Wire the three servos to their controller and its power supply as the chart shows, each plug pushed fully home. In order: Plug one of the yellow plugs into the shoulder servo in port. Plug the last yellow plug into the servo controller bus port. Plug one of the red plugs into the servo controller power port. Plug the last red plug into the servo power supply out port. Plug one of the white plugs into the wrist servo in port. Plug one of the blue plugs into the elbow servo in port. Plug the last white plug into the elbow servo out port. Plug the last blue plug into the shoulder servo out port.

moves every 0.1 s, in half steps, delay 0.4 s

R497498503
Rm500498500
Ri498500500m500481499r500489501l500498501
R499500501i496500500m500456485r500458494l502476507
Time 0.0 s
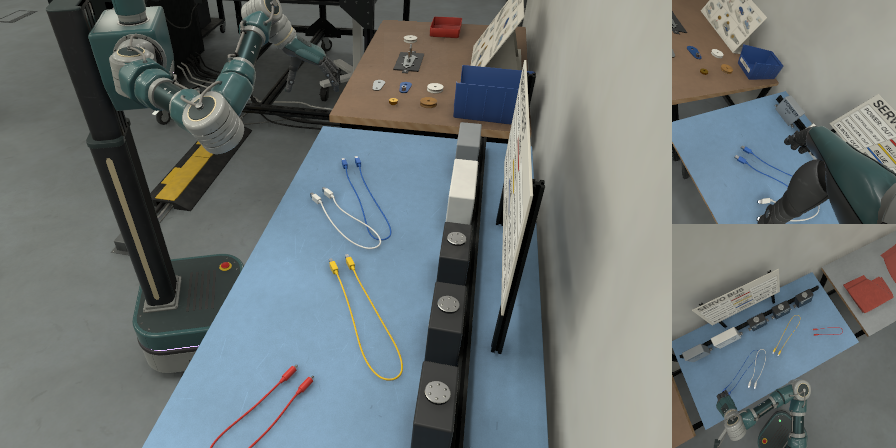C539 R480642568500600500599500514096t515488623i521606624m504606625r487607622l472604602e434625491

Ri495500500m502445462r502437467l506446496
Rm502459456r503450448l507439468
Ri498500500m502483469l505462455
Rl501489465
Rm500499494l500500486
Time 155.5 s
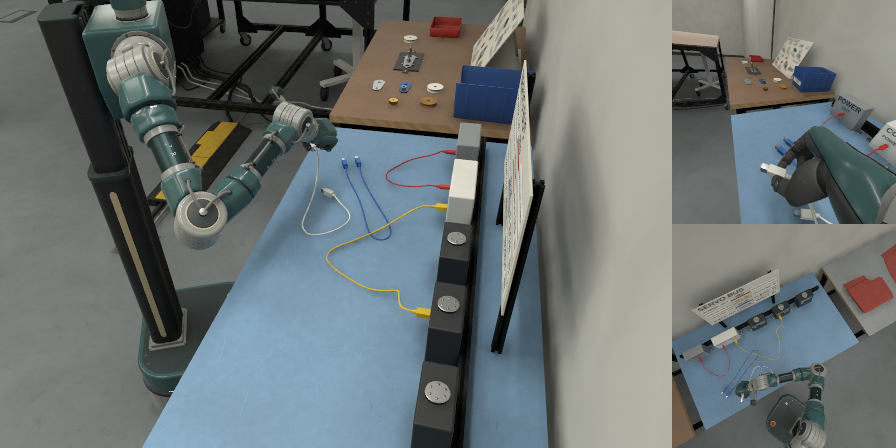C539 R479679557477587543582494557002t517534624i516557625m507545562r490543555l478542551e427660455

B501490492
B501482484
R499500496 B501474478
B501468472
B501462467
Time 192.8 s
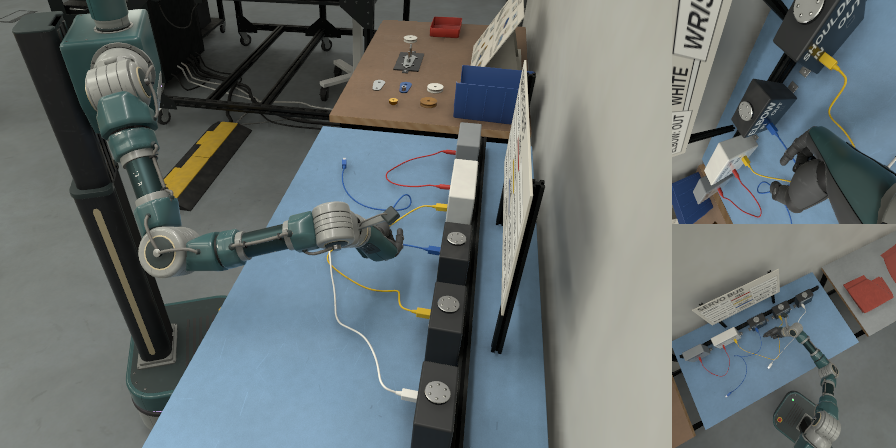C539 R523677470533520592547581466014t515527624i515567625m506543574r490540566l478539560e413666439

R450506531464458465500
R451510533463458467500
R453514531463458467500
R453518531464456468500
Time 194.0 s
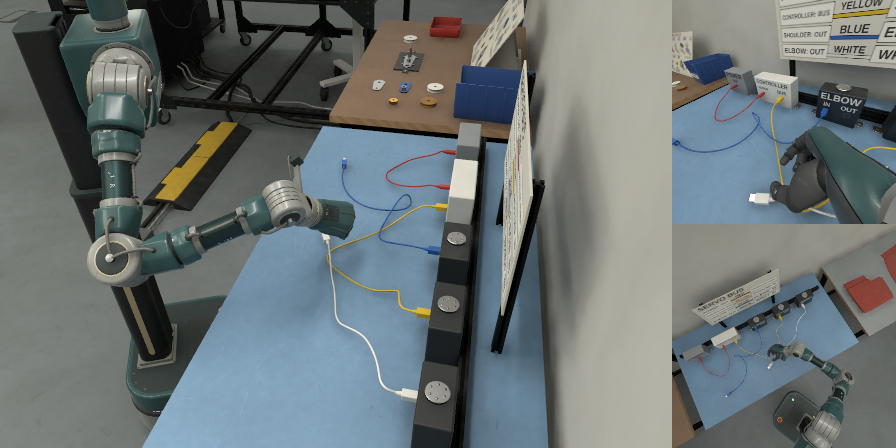C539 R492689487494582557600501509014t515527624i515567625m506543574r490540566l478539560e393665433

R497502503499500499500
hold
hold
R495510515
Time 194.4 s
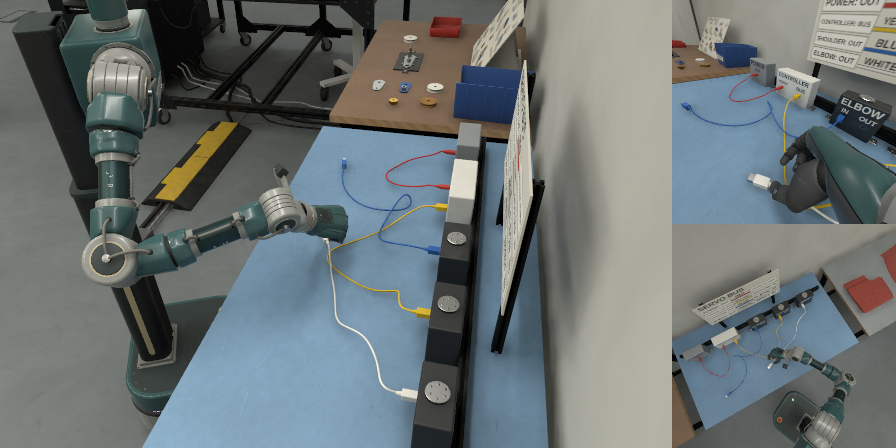C539 R489696488495587549598494521014t515527624i515567625m506543574r490540566l478539560e391665433

R491520528
R491528528
R492530518501500501500
R496530510
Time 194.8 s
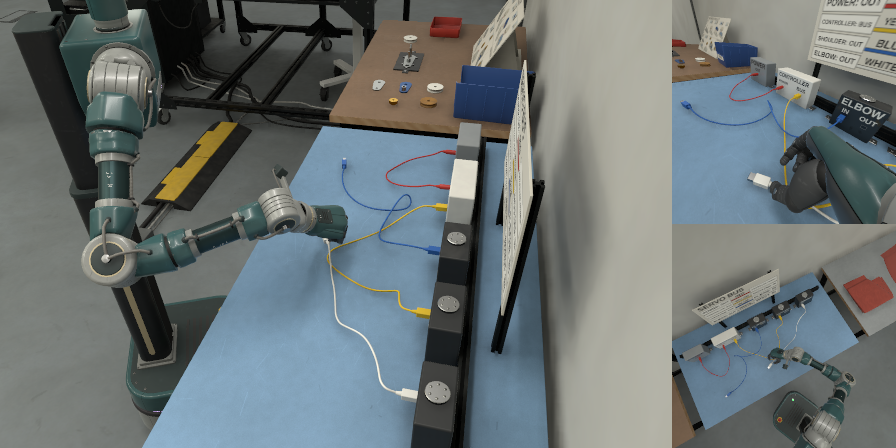C539 R489697490496587548598493521014t515527624i515567625m506543574r490540566l478539560e390666434

R497528506
R497524503
R497520503
R499512501
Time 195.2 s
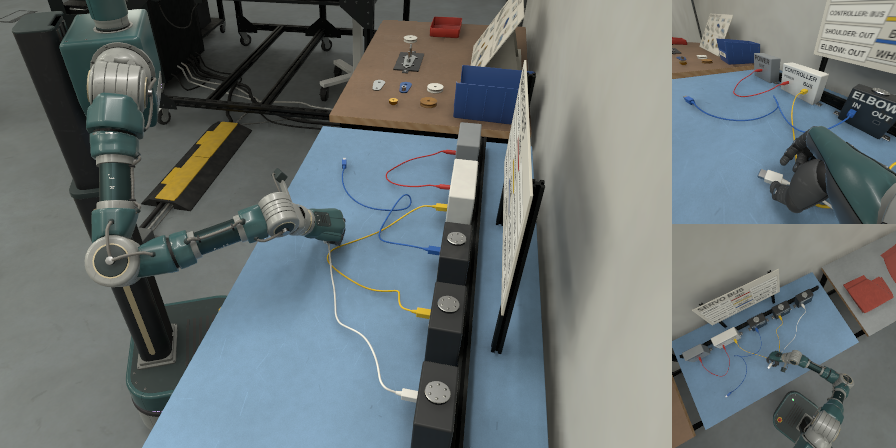C539 R488703494495587549598494521014t515527624i515567625m506543574r490540566l478539560e389669437

hold
Rt498500501
Rt497500501
Ri500498500
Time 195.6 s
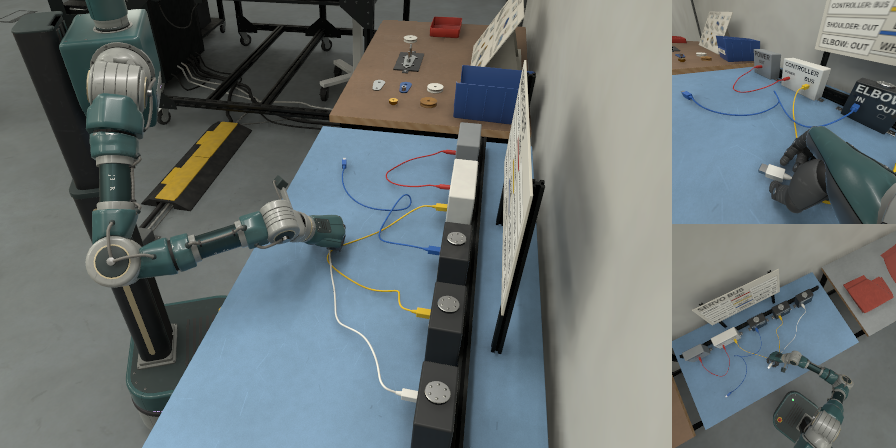C539 R488707494495587549598494521013t517527624i515567625m506543574r490540566l478539560e389670438

R498506507t498504500i500496500
R498502507t498505500i500496500
R498502507i500495500
Rt498505500i500495500
Rt498505500i500495500
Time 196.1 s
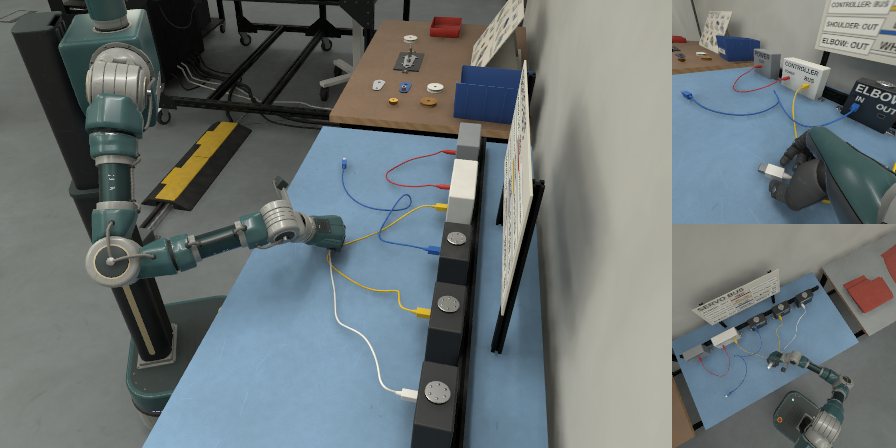C539 R488706494495587549598494521012t517527625i515566625m506543574r490540566l478539560e389670438

Rt498506500i500495500
Rt499505498i501496498
Rt500513495i502488495m500500498r500500498l501500498
Rt500520492i503481492m500500497r500500497
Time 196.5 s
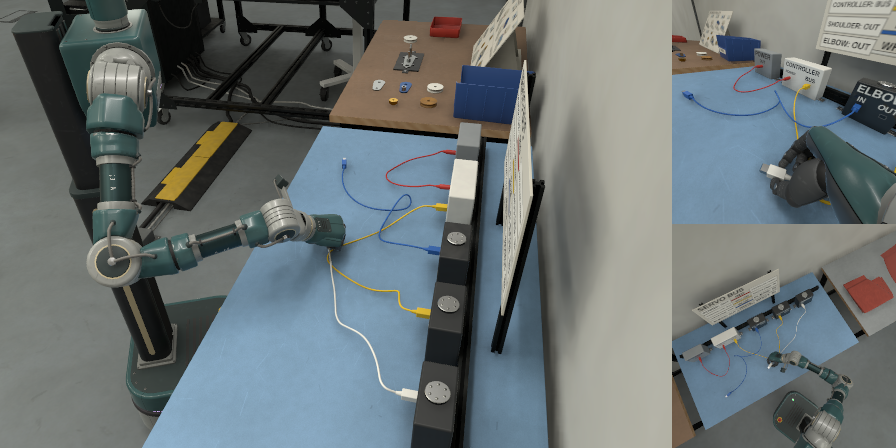C539 R488706494495587549598494521006t517532625i515561626m506543574r490540566l478539560e389670438

Rt501522491i504481492m500500497r500500497l501500497
R499496501t500521492m500500497r500500497
R499488501m500500497r500500497l501500497
R499476501t501517494i500483493m500500497r500500497
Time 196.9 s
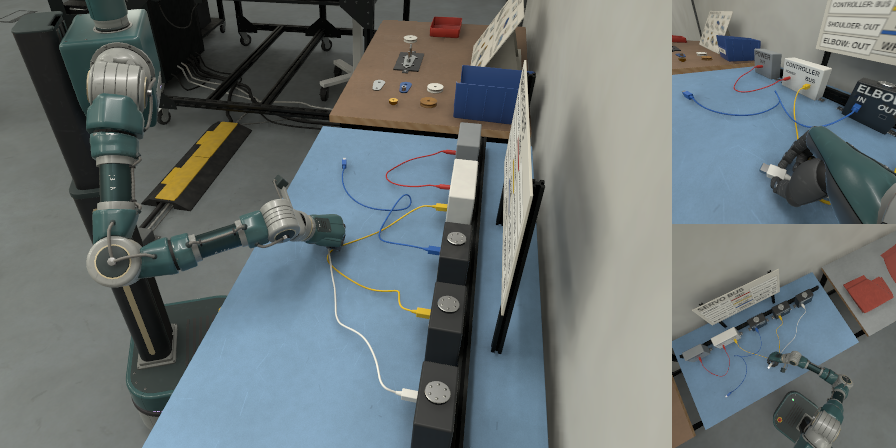C539 R488707494495587549598494521003t517533624i516559625m506543573r490540565l479539559e389670438

R500468500t503510497i497489496m500500497r500500497l500500498
R500458497t505508498i498491497m500500497r500501497l500500498
R500450494i500492498m500500497l500500498
R500452492m500500497r500501498l500501498
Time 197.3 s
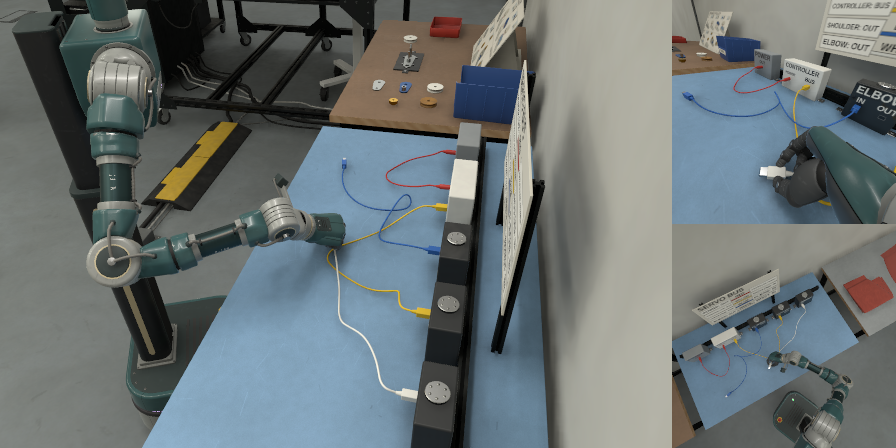C539 R488705494495587549598494521002t514535624i520559625m506544569r490540561l479539555e389670438

R500458492t501510497r500501498
R500474494m500501498l500501499
hold
Rt500509498r499502499l500501499
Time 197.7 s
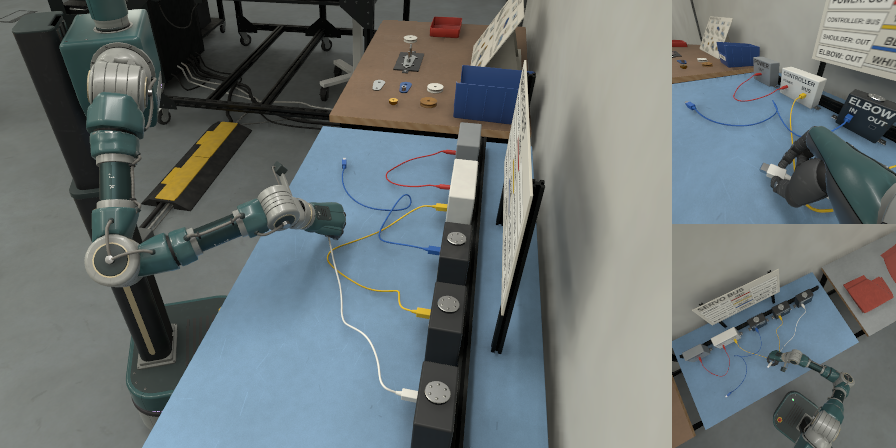C539 R488696493495587549598494521004t517533624i516560625m506544566r490541558l479539553e391667435

hold
B500500499
B504506492
B511516479
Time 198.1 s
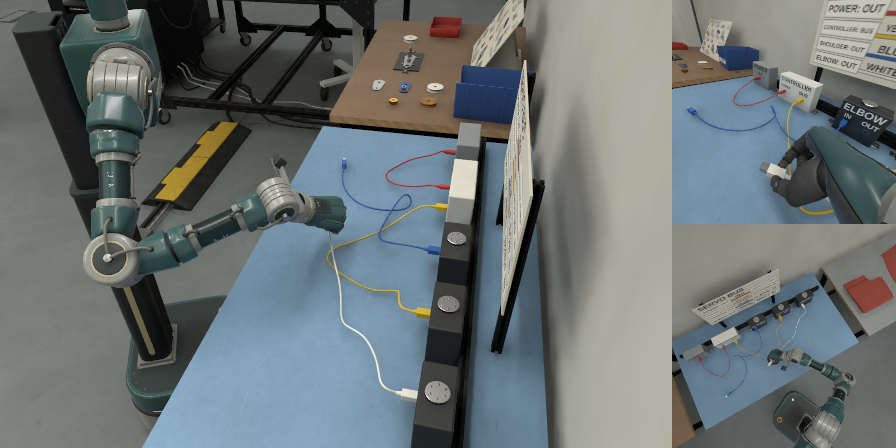C539 R489692492495587549598494521004t518534624i516560626m506545563r490542556l478541551e392665433

B519528463
R500498508 B526537449
B532545439
B536549433
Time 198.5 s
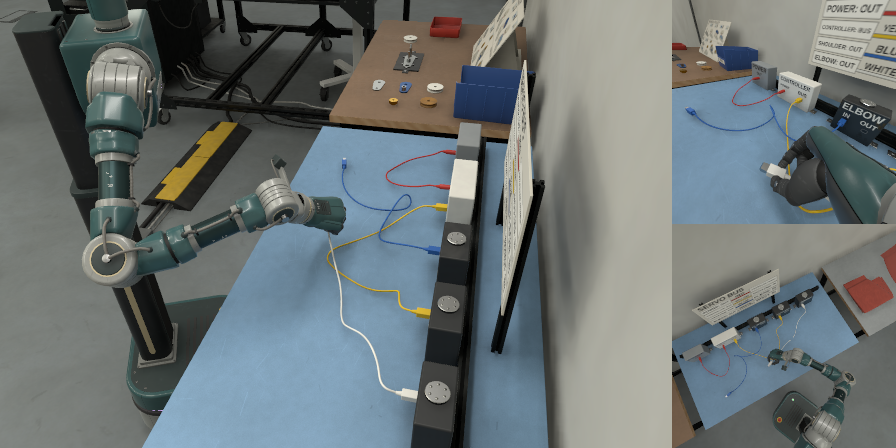C539 R488692491496587549598494519004t517534625i516560626m506545563r490543556l478541551e391665433

B537551431
B536549431
B534546436
B529540444
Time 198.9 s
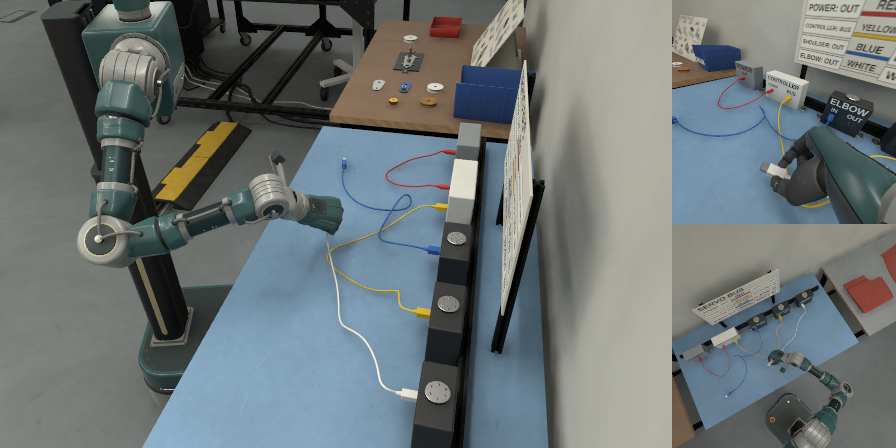C539 R489692491505587549600494501004t517534625i516560626m506545563r490543556l478541551e383665452

B523532456
B515521470
Rt499509497i501490496 B507510485
hold
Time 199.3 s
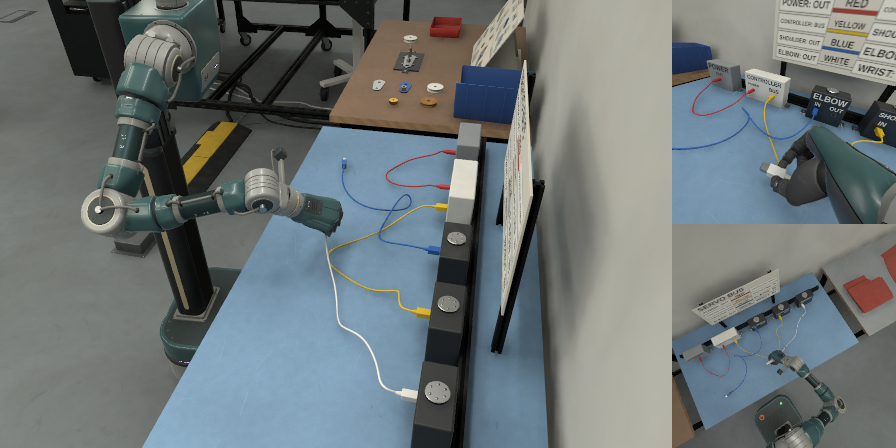C539 R490692491513587547598494484004t517534625i516560626m506545563r490543556l478541551e379665468

hold
hold
hold
hold
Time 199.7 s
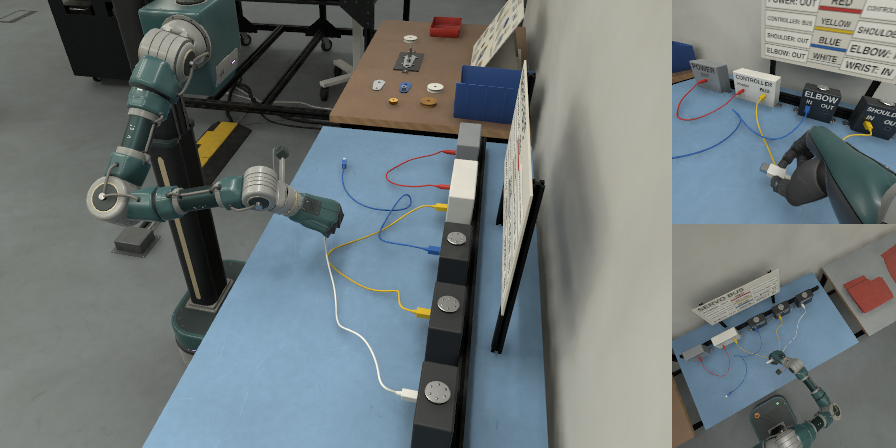C539 R490692490517587546597494476004t516533624i516559625m506545563r490543556l478541551e377665479

Rt501510497i501492497
hold
hold
R507486499501512507500
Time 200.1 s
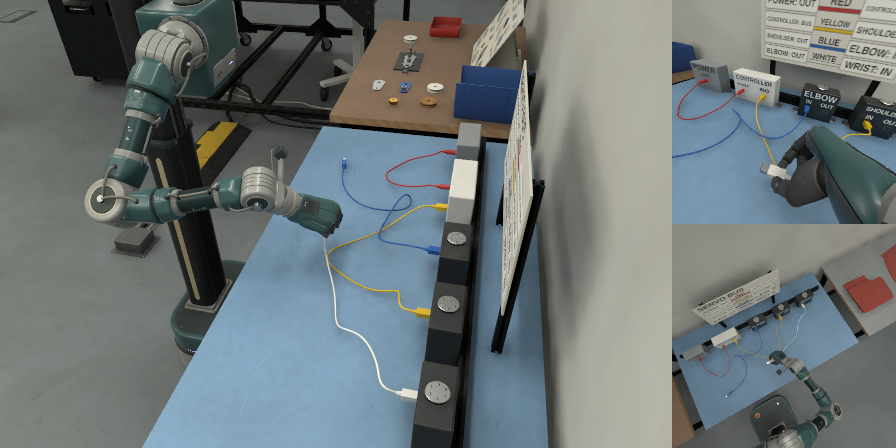C539 R490692490517587546597494476004t516533624i516559625m506545563r490543556l478541551e377665479

R517472495502526517500
R530472485502540523500t502510497i502490497
R540480476501554527500
R547488469499562525500t502512496i502488496
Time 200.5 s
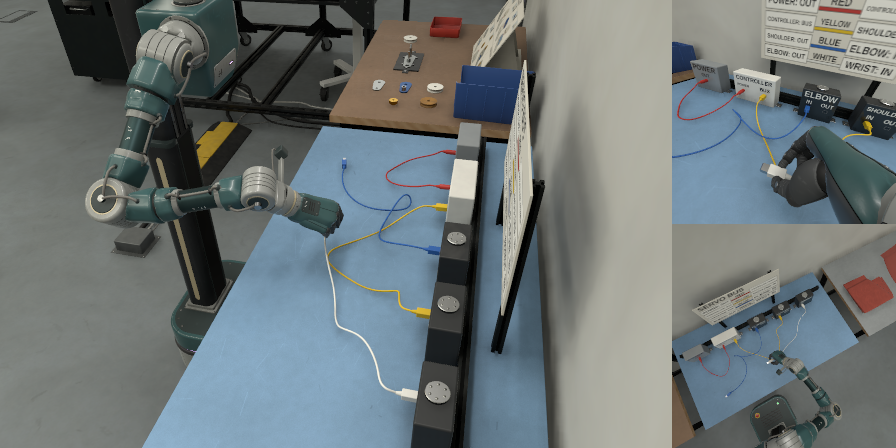C539 R491691489517587546596496473004t516534624i516560625m506545563r490543556l478541551e378665478

R550492466498566521500t501514495i502486495
R550498463495566515500t501516494i502484494
R552502462493566510500t501518494i503482493
R555508459489566505500t502520493i504480492
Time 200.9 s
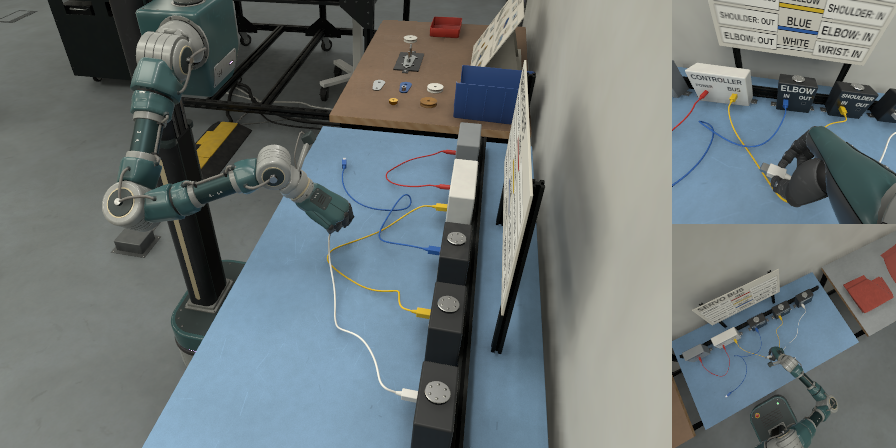C539 R498687485516589542583511445004t517534624i516560625m506545563r490543556l478541551e387665476

R558512459486566500500
R559518460485566495500
R559522460480564491500t502519493i501479492
R562528463478558488500
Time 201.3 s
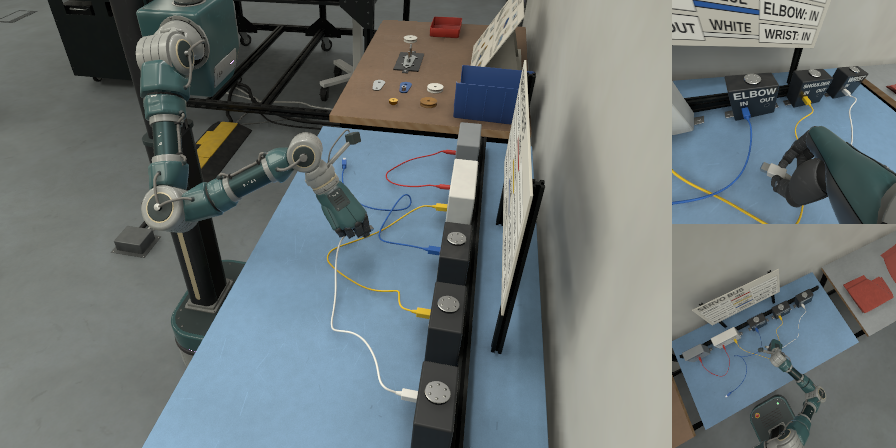C539 R511687475526593527541514410003t517534624i517560625m506545563r490543556l478541551e411670480

R560532467479550487500
R551530479483536488500
R536526488489520491500
R518516496
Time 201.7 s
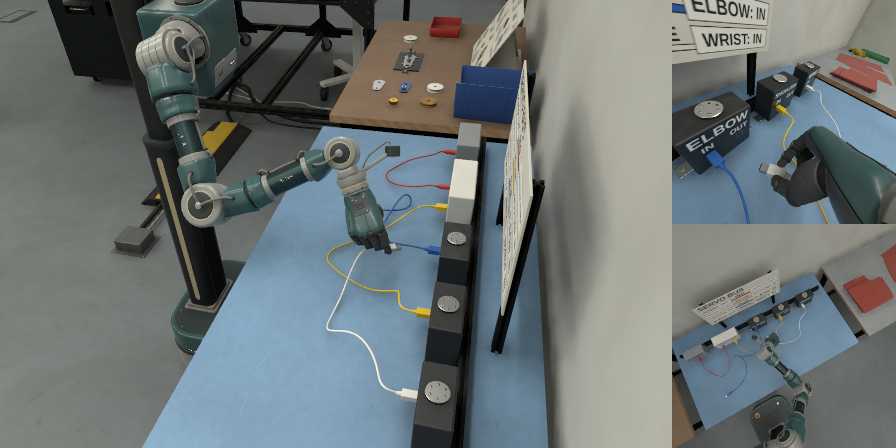C539 R523691466537593503501503400003t517534624i517559625m506545563r490543556l478541551e424673486

R504504499499502499500t502516494i503483493l500501500
Rt501510497i502489496m500501499
R498500504t500508498i501491497
hold
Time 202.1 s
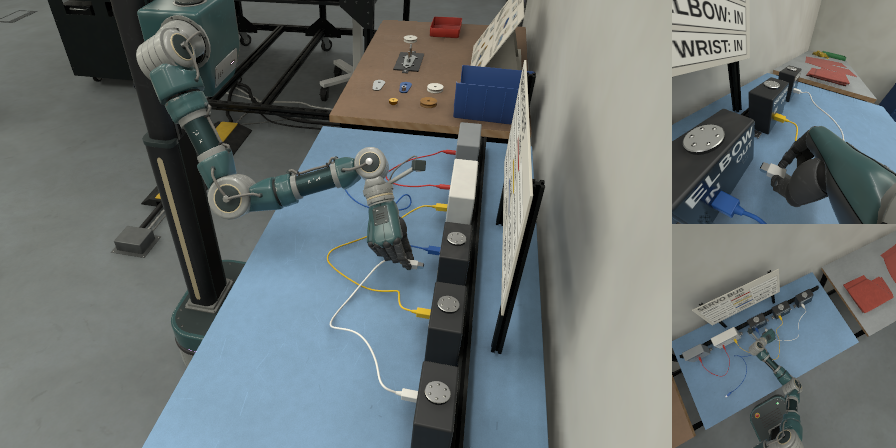C539 R534697461542589485478494403003t517534624i516559625m506545563r490543556l478541551e436674495

hold
hold
hold
hold
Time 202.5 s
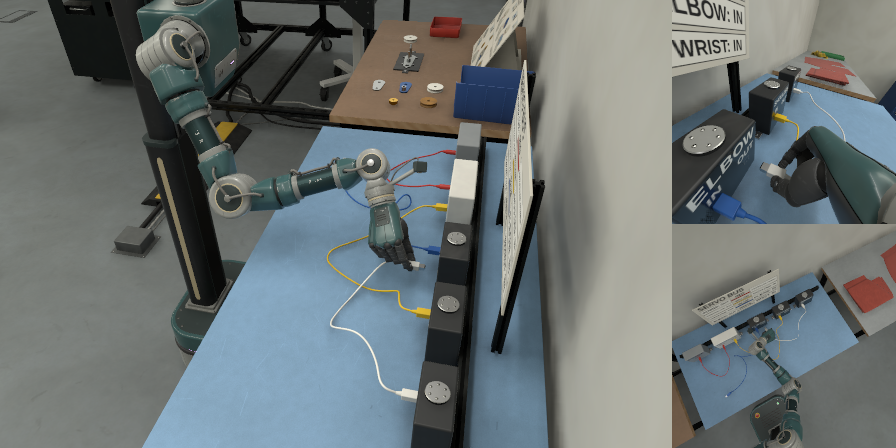C539 R534697461542589485478494403005t517533624i516559625m506546562r490543556l478542551e437673495

hold
Rt500508498i501492498m500500501
Ri501493498
hold
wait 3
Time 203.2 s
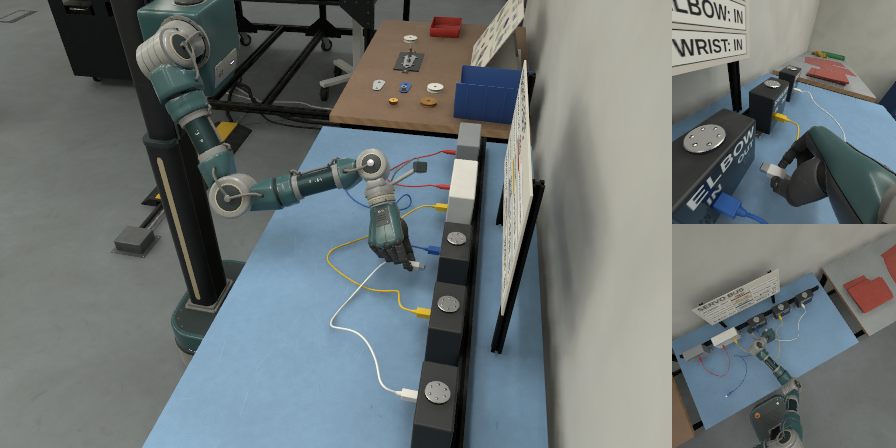C539 R534697461542589485478494403005t517533625i516560625m506545562r490543556l478542551e437674495

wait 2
R507496499
R517496495500502497500
R523496495
R521496496
R514496498
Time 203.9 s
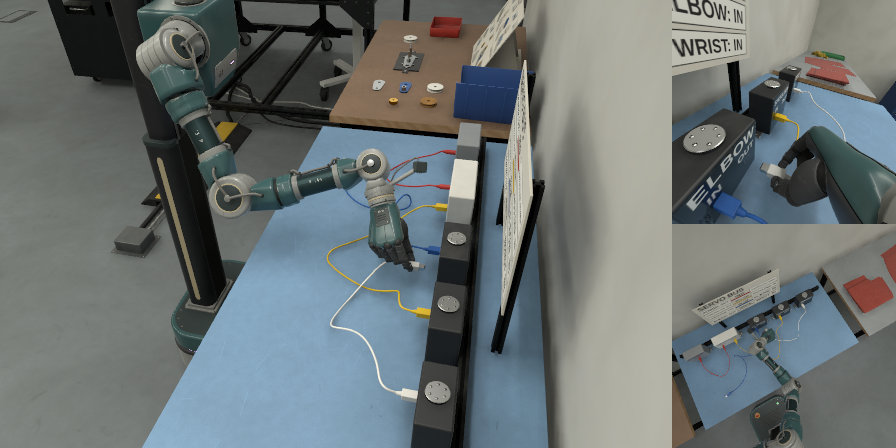C539 R535697460542589485478494403005t517533625i516560625m506545563r490543556l478542551e438673495

R508498500
R506498500
R506498500
R508498500
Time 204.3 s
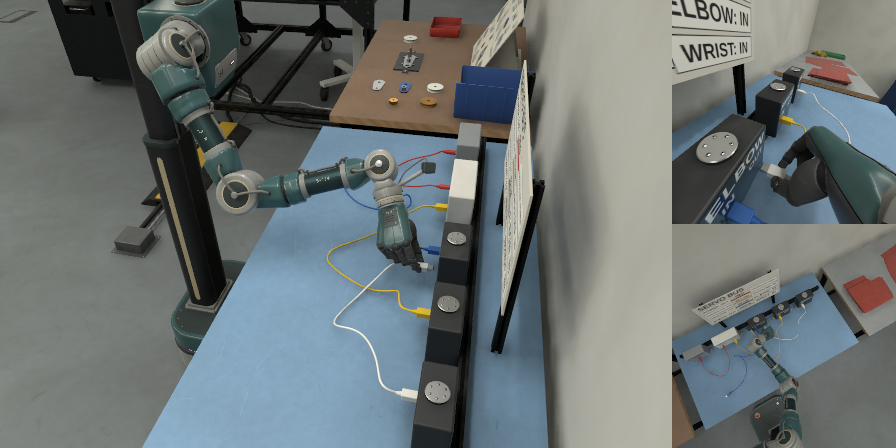C539 R539697459543589485477494403005t517533625i516560625m506545563r490543556l478542551e441672496

R510498502
hold
Ri501491497m500499501r500500501l501499501
Rt502509497i502490496
